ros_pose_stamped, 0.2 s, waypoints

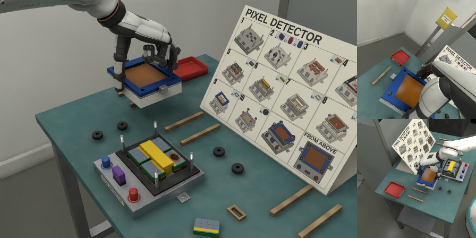R 655 93 134, -1 -1 -100, 97 -25 0, 114, tips 21 -5 177, 34 130 178, 8 131 178, -14 61 79, -31 59 72. Base. Camera 68 -517 611, 61 52 -59, 64 -77 -2
pose: {position: {x: 0.6546, y: 0.0934, z: 0.1343}, orientation: {x: 0.789, y: 0.614, z: -0.004, w: 0.001}}
gripper: {position: 0.1143}
thumb: {thumb_x: 0.0215, thumb_y: -0.0051, thumb_z: 0.1774}
index: {index_x: 0.0341, index_y: 0.1304, index_z: 0.1781}
middle: {middle_x: 0.0084, middle_y: 0.1306, middle_z: 0.1782}
ring: {ring_x: -0.0142, ring_y: 0.0607, ring_z: 0.0792}
little: {little_x: -0.0310, little_y: 0.0594, little_z: 0.0723}
base: {forward: 0.0000, left: 0.0000, turn_left: 0.000}

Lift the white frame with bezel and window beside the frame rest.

pose: {position: {x: 0.6713, y: 0.1122, z: 0.1351}, orientation: {x: 0.789, y: 0.615, z: -0.001, w: 0.001}}
gripper: {position: 0.0994}
thumb: {thumb_x: 0.0215, thumb_y: 0.0171, thumb_z: 0.1795}
index: {index_x: 0.0339, index_y: 0.1189, index_z: 0.1789}
middle: {middle_x: 0.0078, middle_y: 0.1191, middle_z: 0.1777}
ring: {ring_x: -0.0148, ring_y: 0.0606, ring_z: 0.0790}
little: {little_x: -0.0303, little_y: 0.0591, little_z: 0.0727}
base: {forward: 0.0001, left: 0.0000, turn_left: 0.001}
